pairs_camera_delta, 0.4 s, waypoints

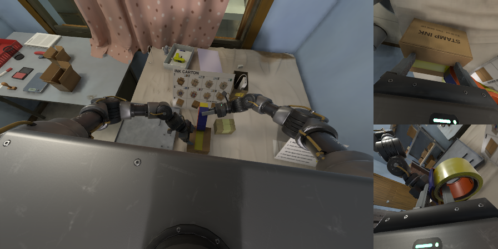R 103 -71 746, -96 18 21, 11 -46 88, 27. L 35 72 795, 47 43 77, 14 -90 41, 96. Base. Camera 874, 0 -42 -91

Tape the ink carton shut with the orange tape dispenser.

R: position x=+1 y=-8 z=-10 rotation rx=+0.2 ry=+0.0 rz=-0.1 grip=-27 | L: position x=-1 y=-2 z=-3 rotation rx=-0.1 ry=-0.3 rz=+0.1 grip=+1 | base forward=+0 left=+0 turn_left=+0.0
